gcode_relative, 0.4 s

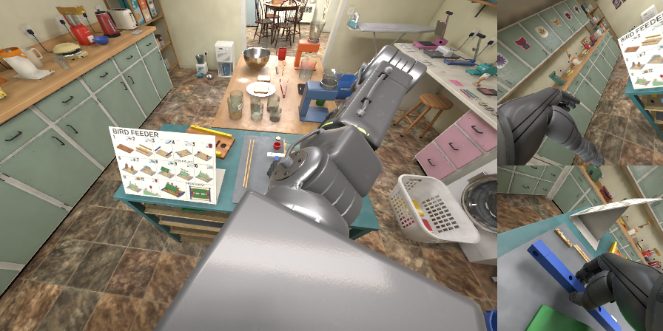R 192 -484 56, 6 -13 -99, 92 39 0, 11, tips 13 27 104, 20 50 105, 6 50 105, -8 34 49, -18 34 44. L 532 171 312, 25 -6 -97, -93 25 -26, 81, tips 13 10 103, 18 -89 104, 3 -90 105, -11 -90 102, -24 -88 86. Base. Head -60 52. Camera 90 -66 676, 31 -53 -79, -87 -50 0

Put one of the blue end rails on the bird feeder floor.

T1 G91 G1 X11.7 Y-8.6 Z44.5 A0.0 B0.0 C0.0 S0.0
T1 M100 (ring) -0.4 0.9 -1.2
T1 M100 (little) -0.2 1.0 -0.8
